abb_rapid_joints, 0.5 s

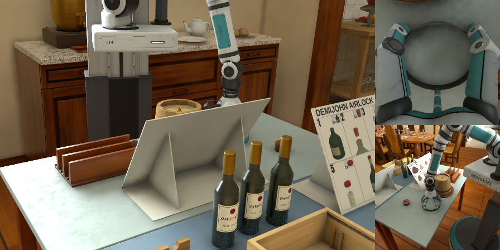R joints -54 57 106 1 17 -86, 337 385 18, 0 0 -100, -76 65 0, 158, tips 0 -90 145, 86 -28 146, 53 72 146, -52 72 146, -84 -28 146. Torso joints 780. Base. Camera 1796 -152 624, -91 23 -35, 23 97 4
MoveAbsJ [-54.1,57.0,106.2,0.8,16.5,-86.1], vmax, fine, tool0;
g_MoveTo 158.1;
Set_thumb [0.0,-89.9,145.3];
Set_index [85.7,-28.2,145.5];
Set_middle [53.3,72.4,146.1];
Set_ring [-52.4,72.3,146.0];
Set_little [-84.5,-27.7,146.2];
Set_torso [780.0];
Set_base [0.0,0.0,0.0];

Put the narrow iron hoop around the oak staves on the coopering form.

MoveAbsJ [-53.9,50.7,109.9,0.4,19.3,-85.9], vmax, fine, tool0;
g_MoveTo 148.8;
Set_thumb [0.0,-84.0,147.4];
Set_index [70.6,-22.2,150.6];
Set_middle [42.9,59.6,151.1];
Set_ring [-43.7,60.9,150.2];
Set_little [-65.7,-20.7,151.5];
